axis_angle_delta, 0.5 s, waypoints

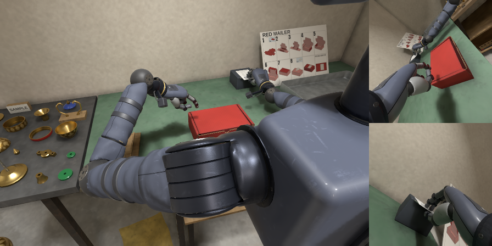R 823 -265 918, 85 -7 -53, 53 0 85, 8, tips 16 33 124, 24 56 126, 6 55 126, -10 40 66, -22 39 59. L 543 170 974, 20 -12 -97, -25 95 -17, 0, tips 32 -78 95, 29 -109 121, 5 -40 64, -10 -38 58, -22 -37 54. Base. Camera -122 282 1444, 77 -14 -62, -21 -98 -4

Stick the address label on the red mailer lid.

right position: 0.4 0.1 1.7; rotation: 0.84 0.54 -0.03 0.4; gripper: 0.0; thumb: 0.0 0.9 0.0; index: 0.0 -0.1 0.0; middle: 0.0 -0.1 -0.1; ring: 0.1 0.0 0.0; little: 0.0 0.0 0.1
left position: 0.0 0.0 0.0; rotation: 0.98 -0.17 0.09 0.1; thumb: 0.0 0.0 0.0; index: 0.0 0.0 0.0; middle: 0.0 0.0 0.1; ring: 0.0 0.0 0.0; little: 0.1 0.0 0.0
base: 0.0 0.0 0.0
